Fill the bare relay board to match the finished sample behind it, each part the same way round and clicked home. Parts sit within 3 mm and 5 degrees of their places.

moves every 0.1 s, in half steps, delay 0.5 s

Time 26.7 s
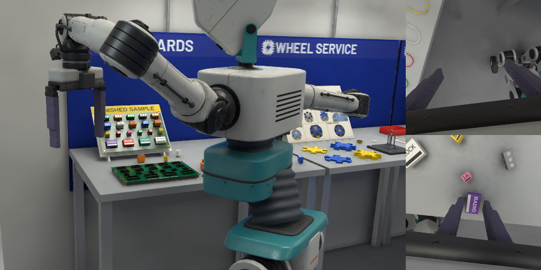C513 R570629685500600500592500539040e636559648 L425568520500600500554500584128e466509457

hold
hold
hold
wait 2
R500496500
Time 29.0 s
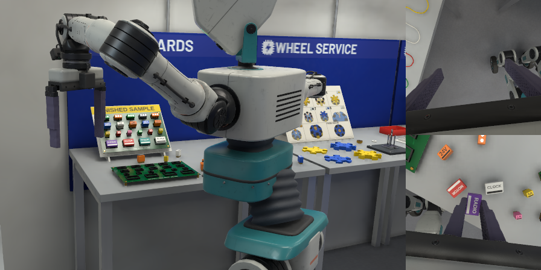C513 R526615675501600500560499580027e595544689 L425568520500600500554500584128e466509457

R389500455499462502500
R390500453499462502500e383492476
R388500450499460504500e387492465
R390500446500460504500
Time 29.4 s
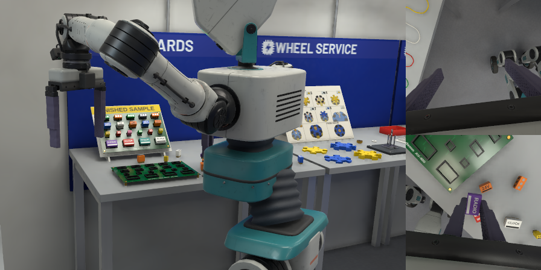C513 R498615665501600500530499595027e565537694 L425568520500600500554500584128e466509457

R394500446501462503500
R399498446499462502500
R404500448499462502500
R420510458500468504500e431510445
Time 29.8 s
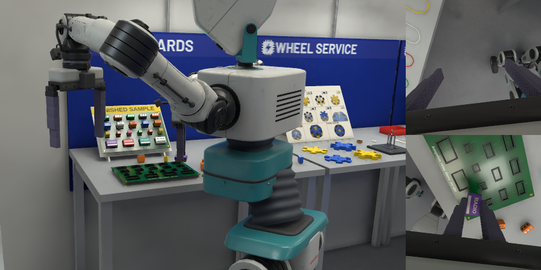C513 R477615656502600500504500600027e538535689 L425568520500600500554500584128e466509457

R438522467500476504500e449510454
R459536480499484502500
R474544490499490502500
R488532498
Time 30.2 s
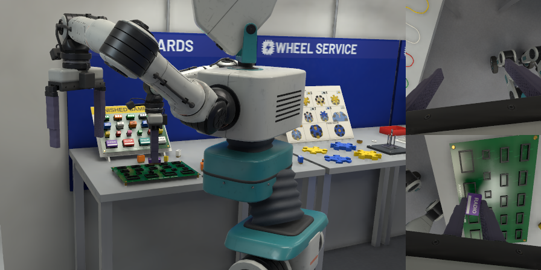C513 R452615642502600500472501596027e517538676 L425568520500600500554500584128e466509457

hold
hold
hold
R499508502
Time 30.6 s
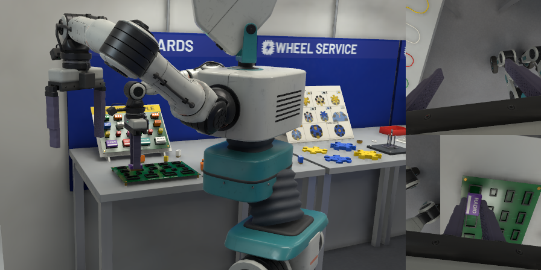C513 R442621636501600500459501591027e508542668 L425568519500600500554500584128e466509457

R501514503
R501512503
R499506504
R502504501
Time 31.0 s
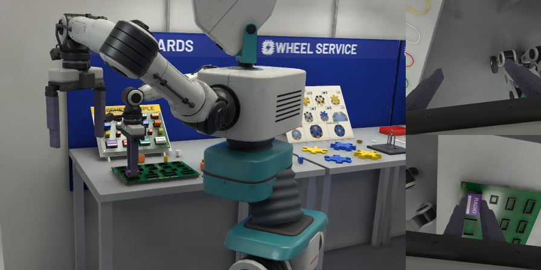C513 R441624636500600500458500591027e508542668 L425568520500600500554500584128e466509457

R503506497
R504506495
hold
hold
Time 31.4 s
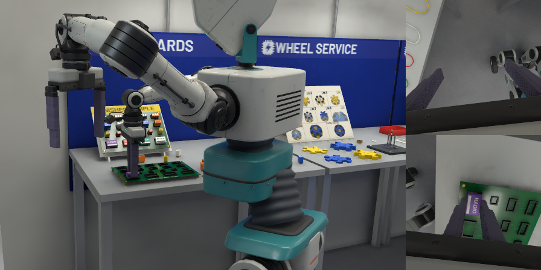C513 R441626637500600499458501591027e508544669 L425568519500600500554500584128e466509457

R504516500
R504524501
R506528502
R506530502
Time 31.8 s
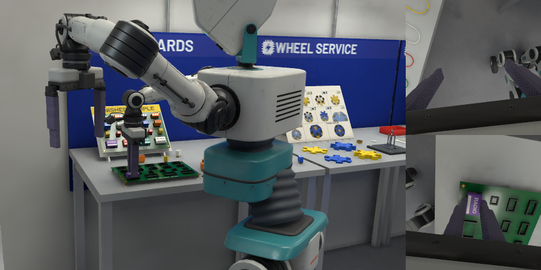C513 R441626636499600500459500591027e508544669 L425568520500600500554500584128e466509457

R504524501
R502512501
R502504501
R500496500
R500494500
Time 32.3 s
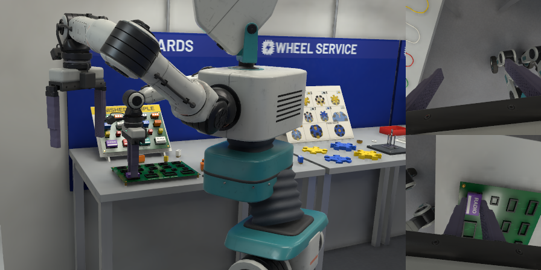C513 R441626637499600500459500591027e508544669 L426568519500600500554500584128e466509457

hold
hold
R500494500500500500513
hold
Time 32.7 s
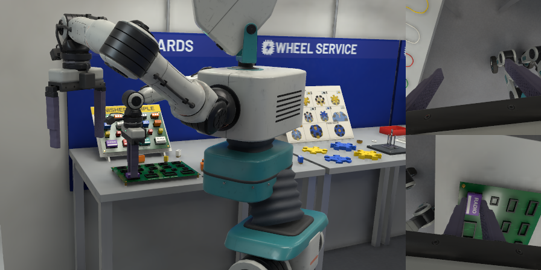C513 R441626637500600500459500591027e508544669 L425568520500600500554500584128e466509457

hold
hold
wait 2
R500490500
R500470500
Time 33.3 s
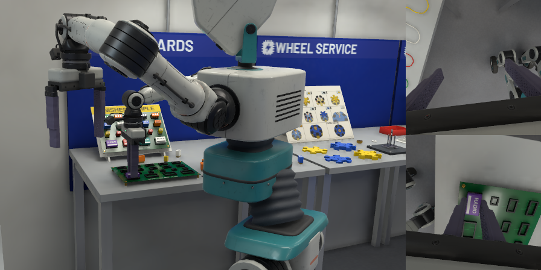C513 R441626637499600500459499591037e508544669 L425568520500600500554500584128e466509457

R507460503500504500500
R519468507500512500500e516476515
R538482517500524500500e530480529
R559494525498538499500e549484545
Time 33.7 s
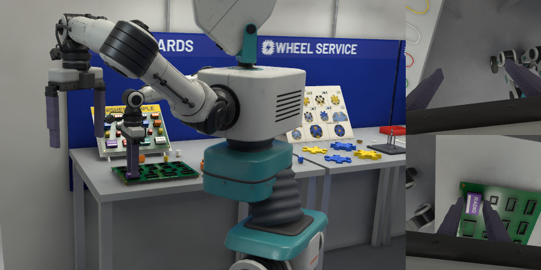C513 R441624637500600500459500591040e508543669 L425568520500600500554500584128e466509457

R581498536498552499500
R597500542501564498500
R607502546501572498500
R610500549499574497500e604490553
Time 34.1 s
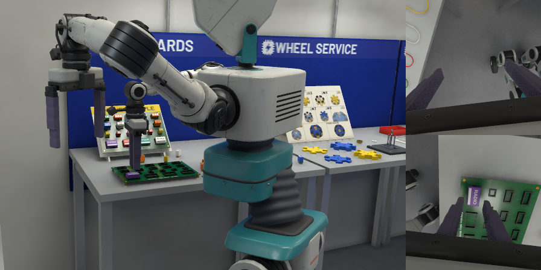C513 R446618638499600500467499595040e512539672 L425568519500600500554500584128e466509457

R614500549499574497500e609490545
R616500549501574498500e615496536
R616500549501574498500
R614500549499574497500
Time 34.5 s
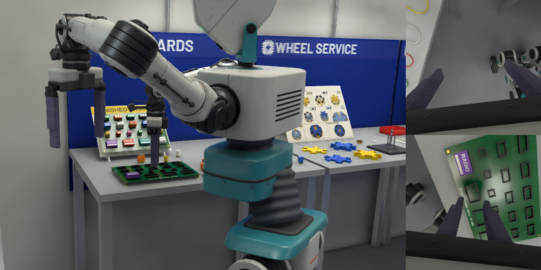C513 R469618648499600500520500598040e529536685 L425568520500600500554500584128e466509457

R612500550499574497500
R608502548501574498500
R595504541501566498500
R578508532499554497500
